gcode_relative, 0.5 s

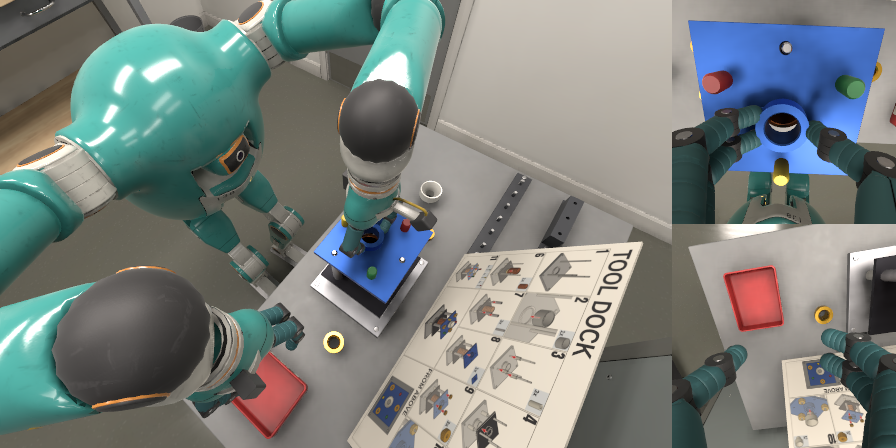R 518 -234 227, 1 1 -100, 10 99 1, 62, tips 0 -40 145, 12 39 146, -12 39 146. L 519 0 193, 0 0 -100, 0 -100 0, 34, tips 0 26 144, 12 -26 146, -12 -25 146. Base. Camera 626 -185 634, -32 34 -88, 79 61 -6

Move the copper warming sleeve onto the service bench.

T1 G91 G1 X0.0 Y0.0 Z0.0 A0.0 B0.0 C0.0 S62.7
T2 G91 G1 X0.5 Y9.3 Z54.5 A0.0 B0.0 C0.0 S19.4
